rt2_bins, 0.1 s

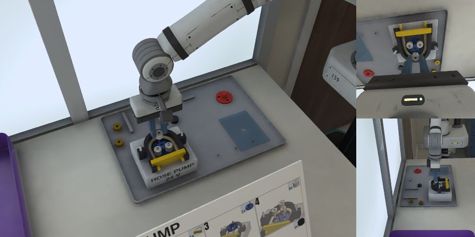R 747 -43 112, 0 0 -100, 100 -2 0, 18. Camera 926 492 794, -26 -60 -75, -91 41 -1

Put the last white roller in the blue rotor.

0 128 128 127 128 128 128 227
